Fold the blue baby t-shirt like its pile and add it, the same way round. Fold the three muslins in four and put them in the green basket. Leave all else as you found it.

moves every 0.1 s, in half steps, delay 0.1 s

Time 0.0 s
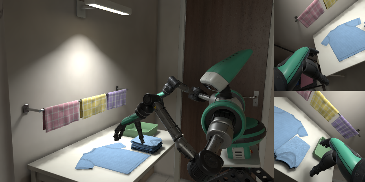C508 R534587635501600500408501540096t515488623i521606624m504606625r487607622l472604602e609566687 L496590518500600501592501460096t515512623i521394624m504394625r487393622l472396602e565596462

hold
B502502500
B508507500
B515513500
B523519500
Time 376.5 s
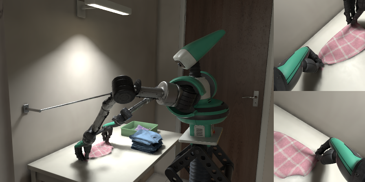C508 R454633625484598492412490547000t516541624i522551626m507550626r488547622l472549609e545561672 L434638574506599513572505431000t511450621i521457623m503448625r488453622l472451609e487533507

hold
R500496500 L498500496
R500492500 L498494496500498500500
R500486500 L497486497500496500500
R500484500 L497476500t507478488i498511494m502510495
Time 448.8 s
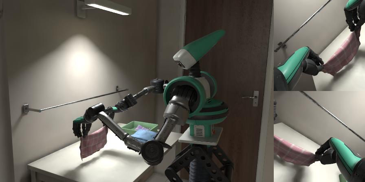C508 R457602606473596504415475546000t516541624i522551626m507550626r488547622l472549609e538549664 L433600561485597520568525431000t514464624i522452625m504452626r487453622l472451609e520598497

R527492487502500501500e500490500 L524490484502504501500
R540484479503500503500 L537484476503508503500
R490480505 L489482504
R434486536 L434486536
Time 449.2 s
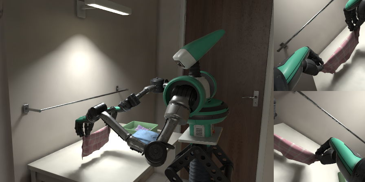C508 R461600604472596505415473546000t516541624i522551626m507550626r488547622l472549609e538548664 L437598559484596522566527430000t514464624i522452625m504452626r487453622l473451609e523598494

R454500526 L455498524
R515514492e502500504 L517512493
R560506468e502498504 L560506468
R559492469e502496504 L559492469
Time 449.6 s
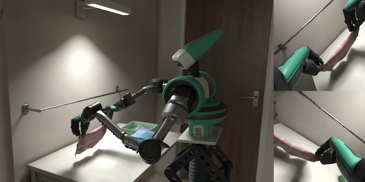C508 R456601606473596505415474546000t516541624i522551626m507550626r488547622l472549609e537548664 L432599561485597521566526429000t514464624i522452625m504452626r487453622l473451609e518597497

R493486505e500494500 L495486503
R429494539e497496495 L430494537
R447506531 L447506528
R505518497 L505518497
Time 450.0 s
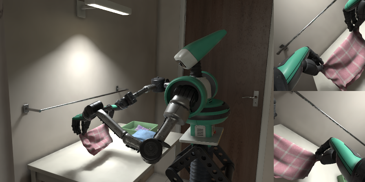C508 R454598608472596505415473546000t516541624i522551626m507550626r488547622l472549609e538547663 L429597563485596522566526429000t514464624i522452625m504452626r487453622l473451609e517596497

R533512481 L534510482
hold
hold
hold
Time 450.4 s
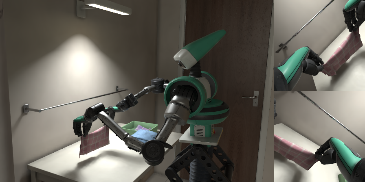C508 R458600605472596505415473546000t516541624i522551626m507550626r488547622l472549609e538548663 L434599560484596522566527429000t514464624i522452625m504452626r487453622l473451609e520597495

hold
R499500502
hold
hold
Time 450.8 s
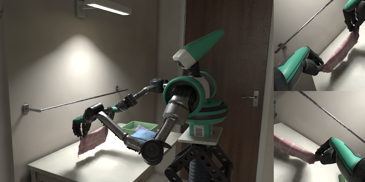C508 R457601606472596505415473546000t516541624i522551626m507550626r488547622l472549609e538548664 L433599561485596522566526429000t514464624i522452625m504452626r487453622l473451609e520597495

hold
hold
hold
L500500500
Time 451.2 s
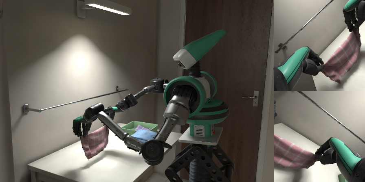C508 R457601606472596505415473546000t516541624i522551626m507550626r488547622l472549609e538548664 L433599561484596522566526429000t514464624i522452625m504452626r487453622l473451609e520597495

hold
hold
hold
hold
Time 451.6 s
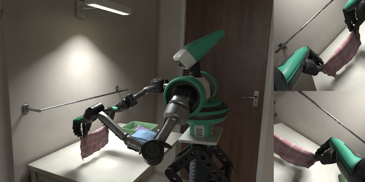C508 R457601606472596505415473546000t516541624i522551626m507550626r488547622l472549609e538548664 L433599561484596522566526429000t514464624i522452625m504452626r487453622l473451609e520597495

hold
hold
hold
hold
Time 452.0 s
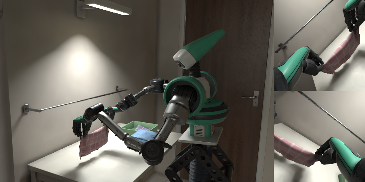C508 R457601606472596505415473546000t516541624i522551626m507550626r488547622l472549609e538548664 L433599561484596522566526429000t514464624i522452625m504452626r487453622l473451609e520597495

hold
hold
hold
hold
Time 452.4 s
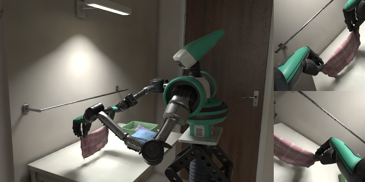C508 R457601606472596505415473546000t516541624i522551626m507550626r488547622l472549609e538548664 L433599561484596522566526429000t514464624i522452625m504452626r487453622l473451609e520597495

hold
hold
hold
hold
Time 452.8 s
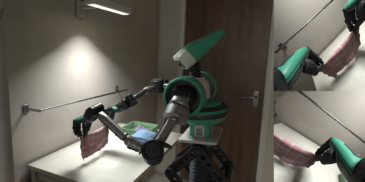C508 R457601606472596505415473546000t516541624i522551626m507550626r488547622l472549609e538548664 L433599561484596522566526429000t514464624i522452625m504452626r487453622l473451609e520597495

hold
hold
hold
hold
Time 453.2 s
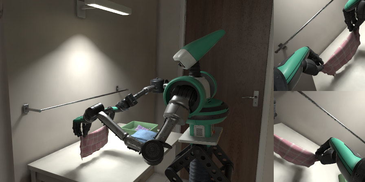C508 R457601606472596505415473546000t516541624i522551626m507550626r488547622l472549609e538548664 L433599561484596522566526429000t514464624i522452625m504452626r487453622l473451609e520597495

hold
hold
hold
hold
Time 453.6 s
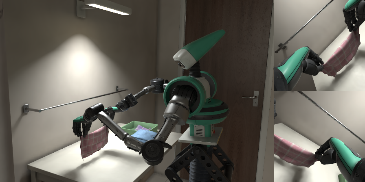C508 R457601606472596505415473546000t516541624i522551626m507550626r488547622l472549609e538548664 L433599561484596522566526429000t514464624i522452625m504452626r487453622l473451609e520597495

hold
hold
hold
hold
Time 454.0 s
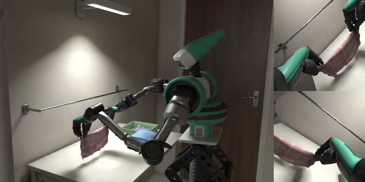C508 R457601606472596505415473546000t516541624i522551626m507550626r488547622l472549609e538548664 L433599561484596522566526429000t514464624i522452625m504452626r487453622l473451609e520597495

hold
hold
hold
hold
hold
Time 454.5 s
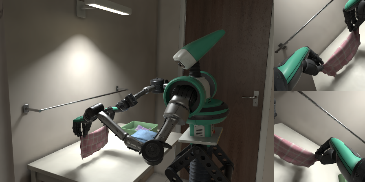C508 R457601606472596505415473546000t516541624i522551626m507550626r488547622l472549609e538548664 L433599561484596522566526429000t514464624i522452625m504452626r487453622l473451609e520597495

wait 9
R501508498 L501508498502500501500
R503518500500500503500 L501518498
R504524498502500504500 L504526498502498501500
R504526498 L505528497502496504500
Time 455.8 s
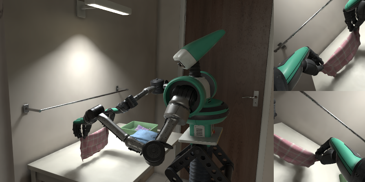C508 R457603606471596505416472546000t516541624i522551626m507550626r488547622l472549609e538549663 L433602560484596522566527430000t514464624i522452625m504452626r487453622l473451609e521598495

R507528495503500503500 L507528495
R510528495502500504500e498508496 L508528494503498503500
R514528493502500504500 L512526492503498503500
R515526492502500504500 L518526492505496504500
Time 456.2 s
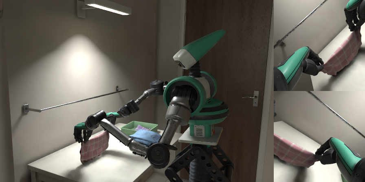C508 R459610605469595507416469545000t516541624i522551626m507550626r488547622l472549609e537552662 L435608559481595524567530432000t514464624i522452625m504452626r487453622l473451609e528602495

R525524487502500504500 L525522487
R533522484503500505500 L531522482503498503500
R538522480 L538522480505498504500
R540522479502500504500 L542524479505498504500
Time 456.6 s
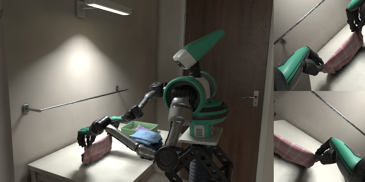C508 R464614602466594508417466545000t516541624i522551626m507550626r488547622l472549609e537555662 L440612557478594526567534434000t514464624i522452625m504452626r487453622l473451609e534604493

R538524480502500504500e498514487 L540524479502498504500
R537528482503500505500e496512486 L537528482503498503500
R534532482 L533530484503496503500
R533534484503500503500 L533534484503496503500
